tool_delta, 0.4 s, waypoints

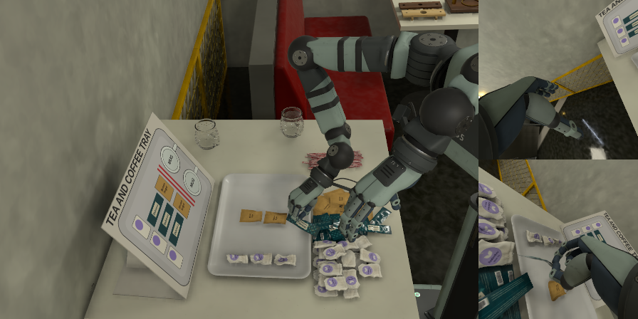R 82 1000 873, -23 97 -9, -82 -24 -52, 0, tips 13 34 90, 18 40 91, 5 38 54, -8 36 48. L 165 608 530, 0 100 0, 91 0 42, 81, tips 13 10 103, 18 -89 104, 3 -89 105, -11 -90 102. Base. Camera 1065, -5 66 75, 100 7 0

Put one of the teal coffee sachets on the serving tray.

R474541511493495533500t502504498i499497498m500500500r500499501 L500500500500500500500 B500500500
